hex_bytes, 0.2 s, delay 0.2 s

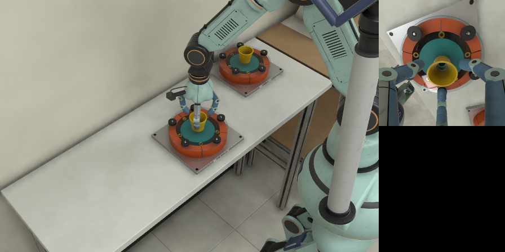R 34 987 997, 0 100 0, 9 0 100, 68, tips 0 -42 147, 36 21 147, -36 21 147. Base. Camera 1932, 0 72 69, 100 -1 0

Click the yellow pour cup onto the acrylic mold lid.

800800833800800800863800800800800800800800800800800800800
